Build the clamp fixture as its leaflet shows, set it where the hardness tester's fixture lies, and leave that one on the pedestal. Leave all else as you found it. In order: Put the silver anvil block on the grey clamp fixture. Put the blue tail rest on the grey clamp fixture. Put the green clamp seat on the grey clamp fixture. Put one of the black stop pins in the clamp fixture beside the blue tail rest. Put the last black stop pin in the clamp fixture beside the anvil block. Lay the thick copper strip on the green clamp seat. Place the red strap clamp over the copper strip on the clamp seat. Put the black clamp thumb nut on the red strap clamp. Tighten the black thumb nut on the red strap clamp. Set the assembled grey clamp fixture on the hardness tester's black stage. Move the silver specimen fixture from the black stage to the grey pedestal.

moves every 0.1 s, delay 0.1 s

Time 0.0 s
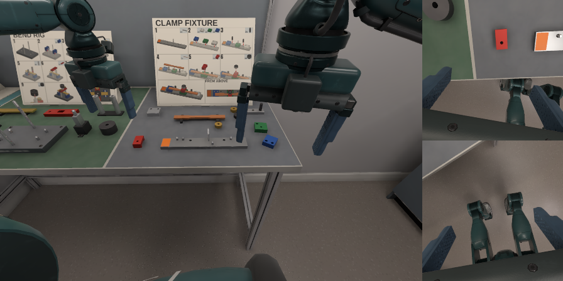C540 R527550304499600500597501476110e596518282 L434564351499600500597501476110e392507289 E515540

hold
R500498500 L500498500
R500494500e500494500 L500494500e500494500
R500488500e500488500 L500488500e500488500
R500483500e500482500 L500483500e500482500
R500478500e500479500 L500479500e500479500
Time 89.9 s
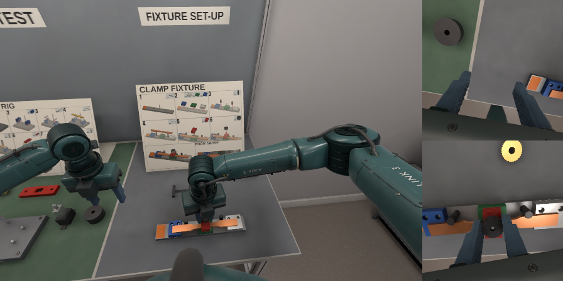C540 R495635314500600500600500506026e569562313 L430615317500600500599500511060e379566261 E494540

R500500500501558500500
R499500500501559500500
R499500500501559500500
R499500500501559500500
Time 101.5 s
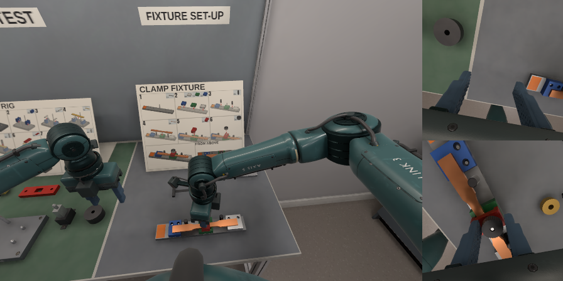C540 R495635314500600500523500597028e566555315 L430614317500600500599500511060e379566262 E494540

R500501501501556500500
R500501500501559500500
R500501500501559500500
R500501500501559500500
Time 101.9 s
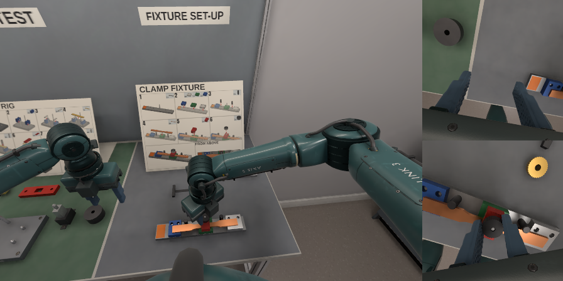C540 R495635314500600500587500549027e567559314 L430614317500600500599500511060e379566261 E494540

R500501500501559500500
R500501500501559500500
R500501500501559500500
R499501500501558500500
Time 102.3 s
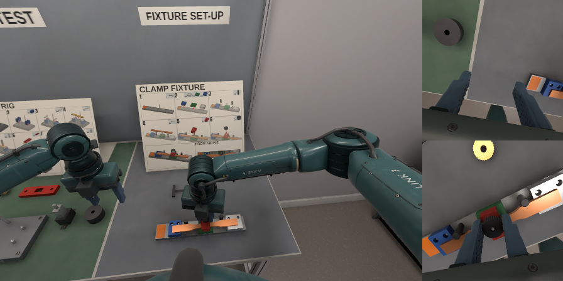C540 R495635314500600500594500467027e569563313 L430614317500600500599500511060e379566262 E494540

R499501500501558500500
R499501500501559501500
R499501500501558501500
R499501500501558501500
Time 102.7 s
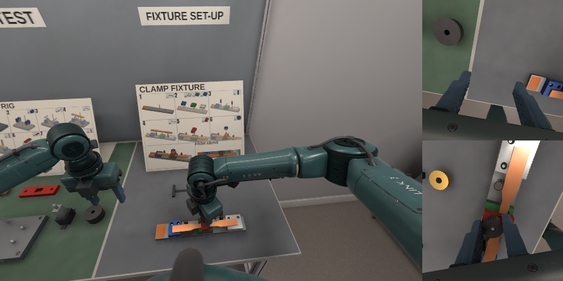C540 R495635314500600500539499408027e570568311 L430614317500600500599500511060e379566262 E494540

R499501500502559500500
R499501500502559500500
R499501501502559500500
R499501501501559500500
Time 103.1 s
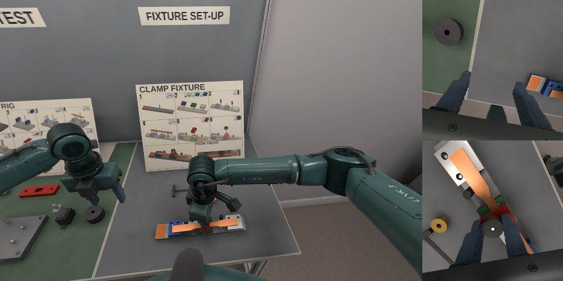C540 R495635314500600500457500410027e570574309 L430614317500600500599500511060e379566262 E494540

R499501501502559500500
R499501501502559500500
R499501501502558500500
R500501502501559500500
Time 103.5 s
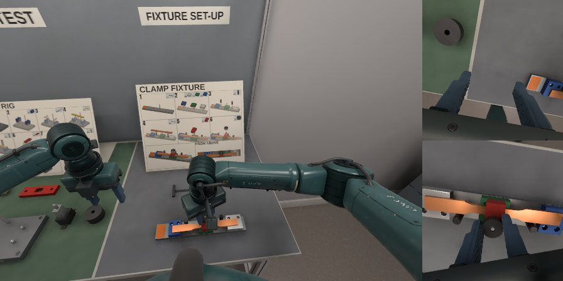C540 R495635314500600500404500472027e570580306 L430614317500600500599500511060e379566262 E494540

R500501502501558500500
R500501502501559499500
R501501501501559499500
R501501501501558499500
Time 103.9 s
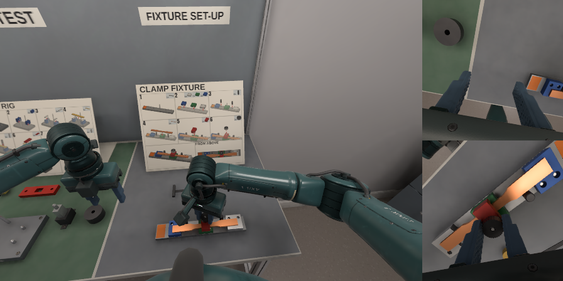C540 R495635314500600500410500544027e569585303 L430614317500600500599500511060e379566262 E494540

R501502501501559499500
R501502501501552499515
R501501501501512500507
R501501501500469500500
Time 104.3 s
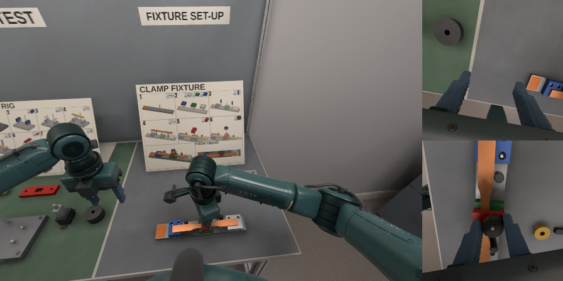C540 R495635314500600500463500593034e568591298 L430614317500600500599500511060e379566262 E494540

R500500500499446500500
R500500500499442500500
R500499500499442500500
R500499500499441500500
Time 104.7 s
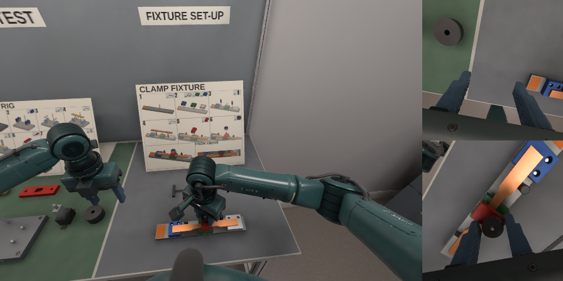C540 R495635314500600500406500534034e569584303 L430614317500600500599500511060e379566262 E494540

R500500500499442500500
R500500500499442500500
R500500500499441500500
R499500500499441500500
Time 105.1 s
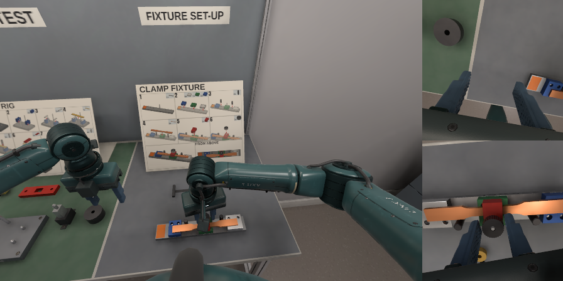C540 R495635314500600500412501452034e570578307 L430614317500600500599500511060e379566261 E494540

R500500500499441500500
R500499500499441500500
R500499501499441500500
R500500500499442500500
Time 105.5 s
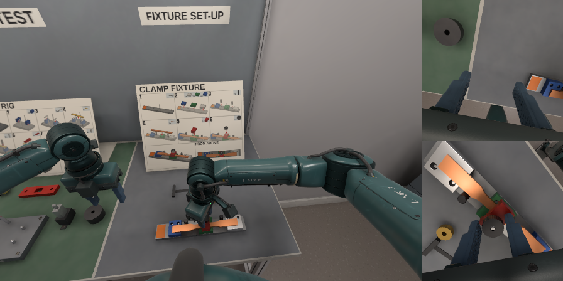C540 R495635314501600501478501403034e570572310 L430614317500600500599500511060e379566262 E494540

R499500500499441500500
R500500500498442500500
R500500500499441500500
R500500500499441500500
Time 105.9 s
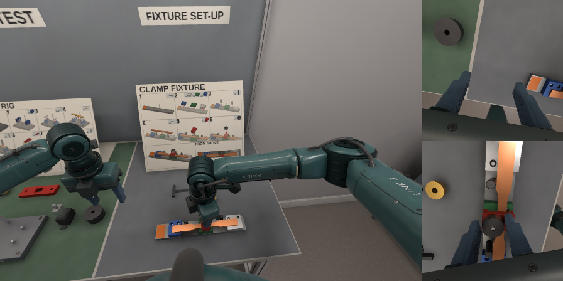C540 R495635314500600500558500418034e569566312 L430614317500600500599500511060e379566261 E494540

R499499500499441500500
R499499500499442500500
R500500500499442500500
R500500500499441500500
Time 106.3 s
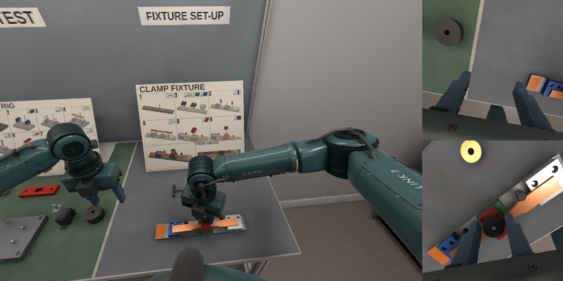C540 R495635314500600500598500479034e568563313 L430614317500600500599500511060e379566261 E494540

R500500500499442500500
R500500500499441500500
R500500500499441500500
R500500500500441499500
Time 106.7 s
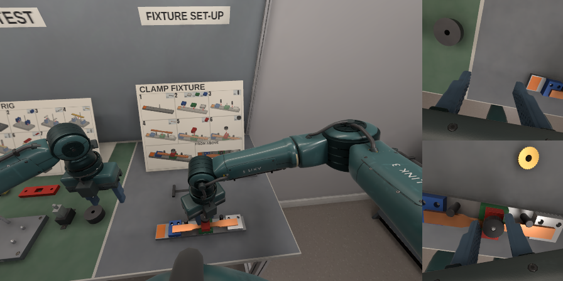C540 R495635314500600500573500568034e567558315 L430614317500600500599500511060e379566261 E494540

R500500500500442500500
R500500500499446500500
R500500501499465500500
R500500500
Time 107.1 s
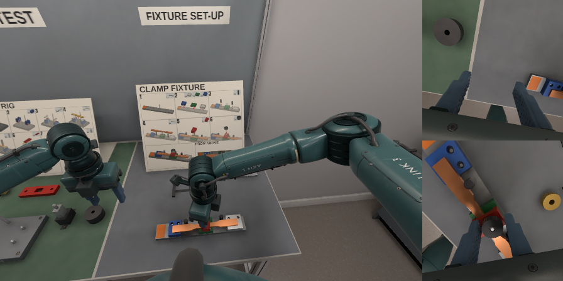C540 R495635314500600500511500599034e566555315 L430614317500600500599500511060e379566261 E494540

R500500499500498500500
hold
R500500500500504500466
R500500501500524500500
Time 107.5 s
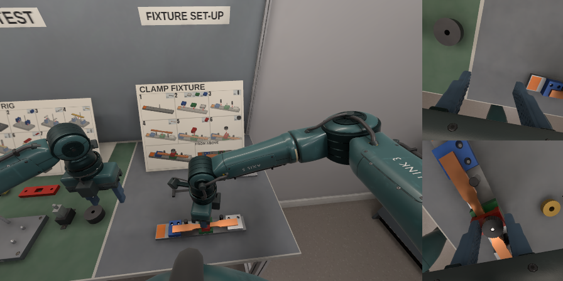C540 R495635314500600500511500599029e566555315 L430614317500600500599500511060e379566261 E494540

R500500500501545500500
R500500501501557500500
R500500500501559500500
R500500500501559500500
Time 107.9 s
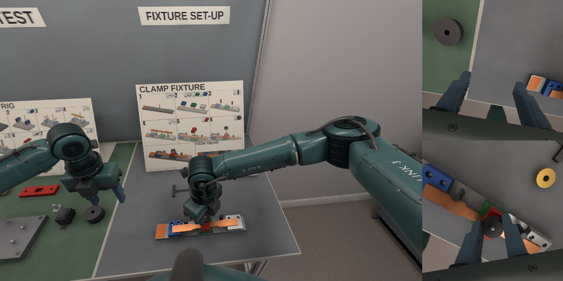C540 R495635314500600500575500566027e567558315 L430614317500600500599500511060e379566261 E494540

R500500500501559500500
R500500500501560500500
R500500500501560500500
R500500500501560500500
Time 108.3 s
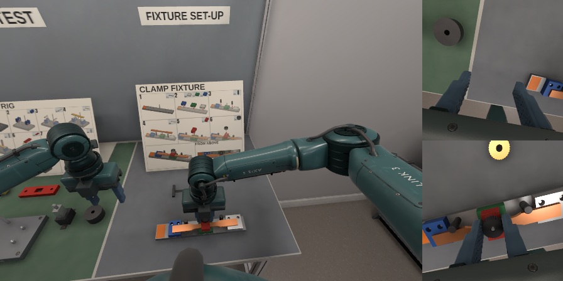C540 R495635314500600500599500488027e568562313 L430614317500600500599500511060e379566261 E494540

R499500500501560500500
R499500500501560500500
R499500500501559500500
R499500500501559501500
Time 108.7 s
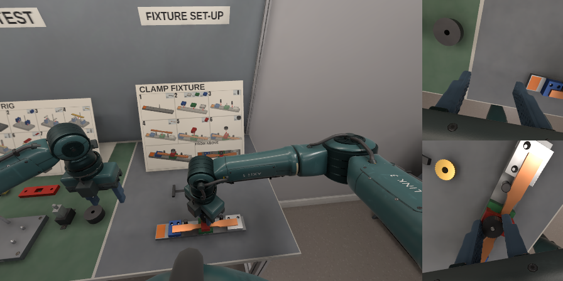C540 R495635314501600500555499416027e569567312 L430614317500600500599500511060e379566261 E494540

R499501500501559501500
R499501500502560500500
R499501501502560500500
R499501501502559500500
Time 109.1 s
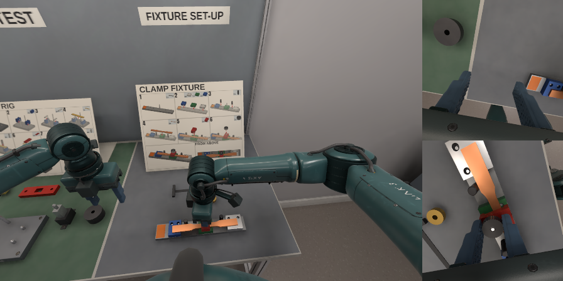C540 R495635314501600500474500403027e570572310 L430614317500600500599500511060e379566262 E494540

R499501501502560500500
R499501501502559500500
R499501501502560500500
R500501501502560500500
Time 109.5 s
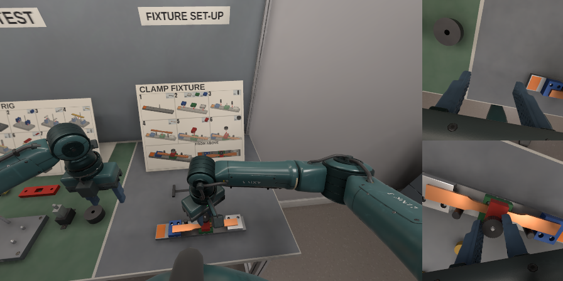C540 R495635314500600500410500457027e570578307 L430614317500600500599500511060e379566262 E494540

R500501501501559500500
R500501501501560499500
R500501501501558499500
R500501500501543499500
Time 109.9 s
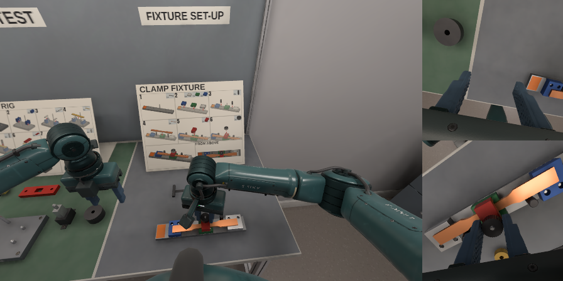C540 R495635314500600500407500538027e569585303 L430614317500600500599500511060e379566261 E494540

R500501500501526499500
R500500500500498500500
hold
hold
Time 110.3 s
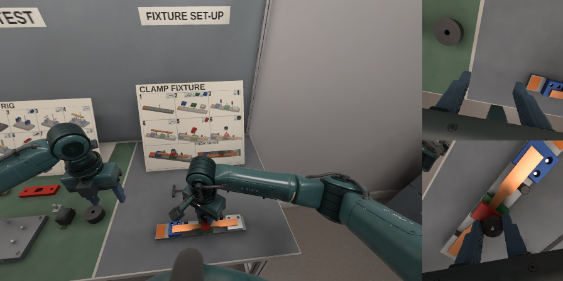C540 R495635314500600500412500548027e569585302 L430614317500600500599500511060e379566261 E494540

hold
hold
R500500500500500500514
R500500500500500500512
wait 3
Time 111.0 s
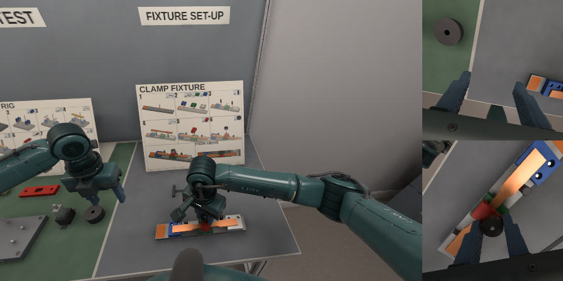C540 R495635314500600500412500548033e569585302 L430614317500600500599500511060e379566261 E494540

hold
R500499500
R500493500
R500485500500499500521 L500500500500500500505
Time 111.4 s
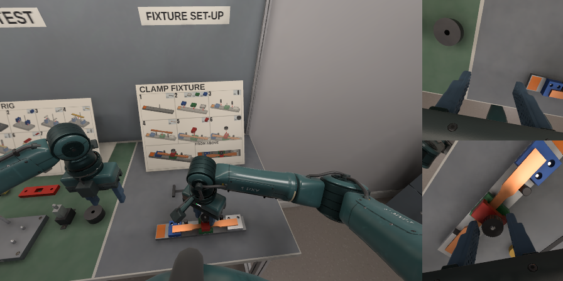C540 R495634314500600500412500548039e569585303 L430614317500600500599500511060e379566261 E494540

R505481502500492500500 L505501500502504500500
R512481504499482500500 L512502500504510500500
R517484505499471500500 L526505500509522500497
R518490504499464500500 L539507500514533498500
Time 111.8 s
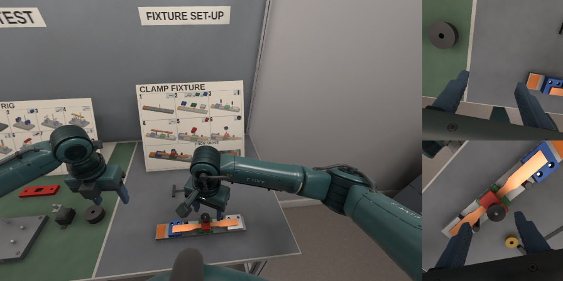C540 R499627315500600500403500526060e573580305 L435615317501600506600499495062e380568262 E494540

R518494504499461500500 L549508498517540496500
R519495506500460500500 L554508498518543493500
R521495506500460501500 L557509497517545490500
R522495506499460500500 L559508496515546487500
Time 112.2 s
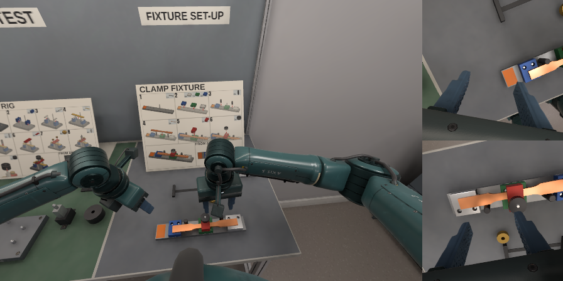C540 R507625318500600500405500469060e582574306 L457619316520595525579500438062e382573263 E494540

R521495506499459500500 L560507494513546484500e508510504
R520495506499459500500 L559507493510545482500
R521495506499459500500 L550512493507539484500
R521495506499460500500 L539517494504531487500
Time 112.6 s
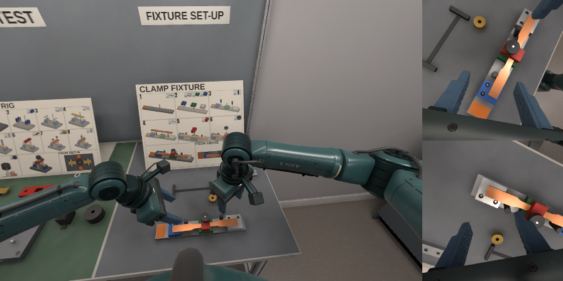C540 R515622320500600500432500426060e588569305 L479622314551585517532500405062e386576265 E494540

R522496506500460500500 L523519496502519491500
R521496506500459500500 L509519498
R521495505499459500500 L501512500
R521494505499459500500 L499505501
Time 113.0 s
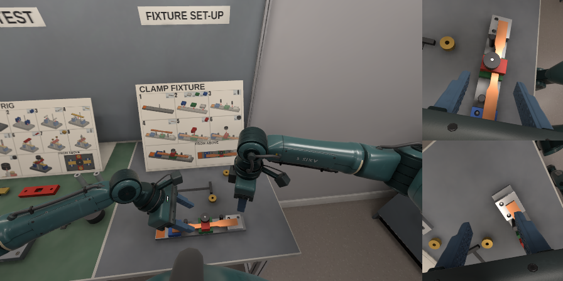C540 R525620323500600500491500400060e597563302 L487630312561579506510500400062e391582267 E494540

R522495506499459500500
R521495506499460500500
R521495506499460500500
R521495506500460501500
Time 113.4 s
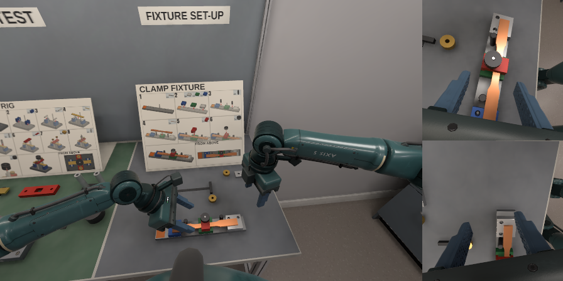C540 R534618325500600499548499412060e604559299 L487630312561579506510500400062e391582267 E494540

R521495506500459501500
R521496505500459500500
R521496506499459500500
R521495506499460500500
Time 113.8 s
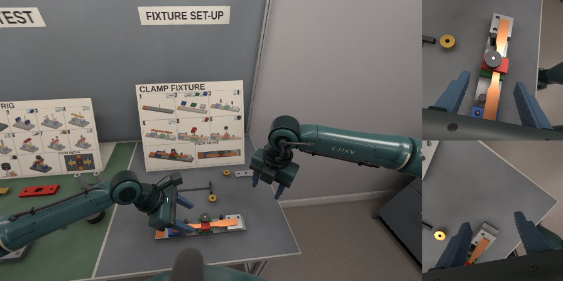C540 R542616328500600500589500454060e610556295 L487630312561579506510500401062e391582267 E494540

R520495506500461500500e511490491
R519496505500463500500e511489491
R515497504500471500500e508493493
R510498502499481500500
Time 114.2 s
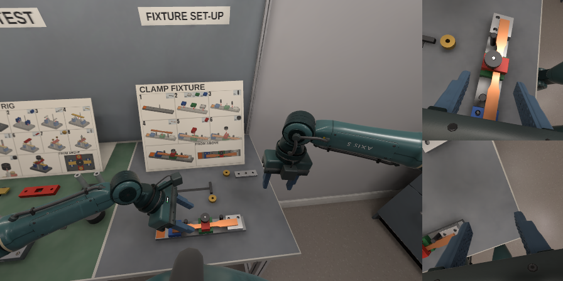C540 R550615330500600500600500502060e614552291 L486630313561579506510500401062e391582267 E494540

R505499501500490500500
R502499501
hold
hold
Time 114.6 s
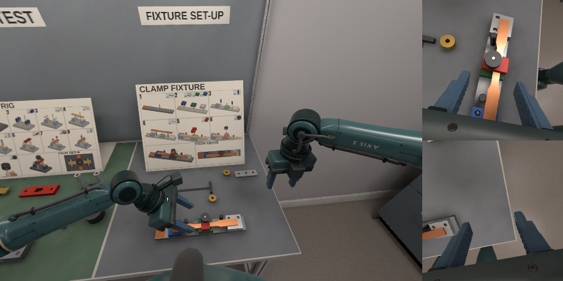C540 R552614331500600500599500511060e615552290 L487630313561579506510500401062e391582267 E494540

L505506499
L510512499
L514518500
L515520501
L517521501
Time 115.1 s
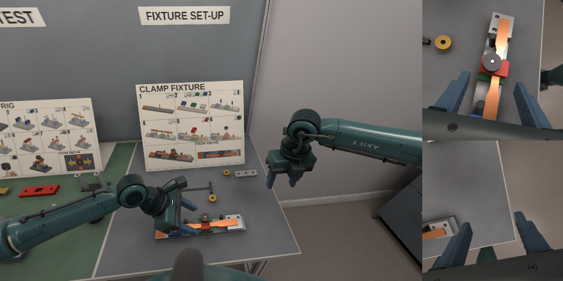C540 R552614331500600500599500511060e615552290 L490634312561579506510500401062e394584268 E494540

L516521501
L514519502
L511515501
L506508501
